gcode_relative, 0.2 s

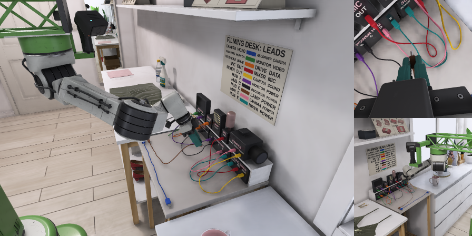R 832 -98 935, 43 -26 -87, -51 -86 0, 11. Base. Camera 473 -799 1492, 30 82 -48, 94 -35 -1

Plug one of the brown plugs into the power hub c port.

G91 G1 X12.5 Y19.8 Z-8.1 A0.4 B-0.1 C6.5 S0.0
